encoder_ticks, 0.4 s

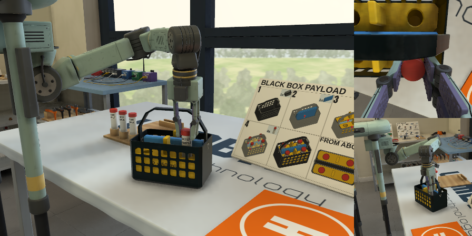R joints 15 108 84 108 75 95 -142, 396 -430 162, 10 5 -99, 31 -95 -1, 31. Torso joints 616. Base. Camera -305 -938 414, 77 59 -24, 61 -79 -1
2224,3271,3006,3275,2899,3132,430,31,616,0,0,2048

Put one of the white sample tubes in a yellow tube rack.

2228,3248,3037,3289,2930,3107,419,23,615,0,0,2048
